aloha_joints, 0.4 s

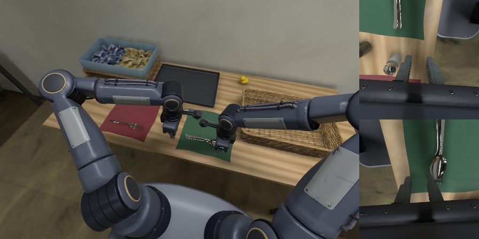R joints -3 42 25 116 -51 47 -24, 381 -66 67, 0 0 -100, 100 0 0, 28. L joints 38 56 81 120 -69 86 -15, 364 131 133, 0 1 -100, -100 0 0, 28. Torso joints 569. Base. Head 15 55. Camera 42 19 712, 55 15 -82, 26 -97 0
[0.669, 0.971, 1.409, 2.096, -1.198, 1.502, -0.270, 0.25, -0.060, 0.727, 0.435, 2.016, -0.884, 0.828, -0.416, 0.25, 0.569, 0.000, 0.000, 0.000, 0.263, 0.959]

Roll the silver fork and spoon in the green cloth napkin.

[0.498, 1.151, 1.192, 2.081, -1.396, 1.402, -0.113, 0.25, -0.074, 0.757, 0.402, 2.046, -0.931, 0.776, -0.367, 0.25, 0.570, 0.000, 0.000, 0.000, 0.265, 0.959]
